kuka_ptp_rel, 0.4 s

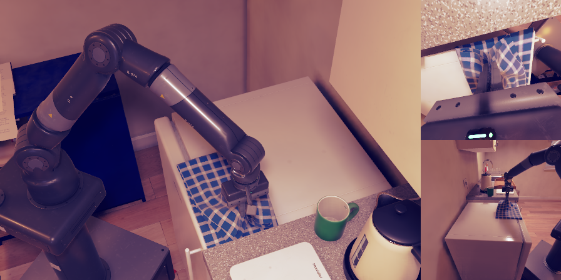R joints 57 35 -36 92 23 60 34, 134 -599 932, -1 1 -100, -73 68 1, 5. Camera -564 -896 2038, 59 33 -74, 44 -90 -5

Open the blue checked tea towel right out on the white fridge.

PTP_REL {A1 1.35, A2 1.76, A3 1.25, A4 0.63, A5 0.89, A6 -2.39, A7 -2.57}
GRIP(0.0)
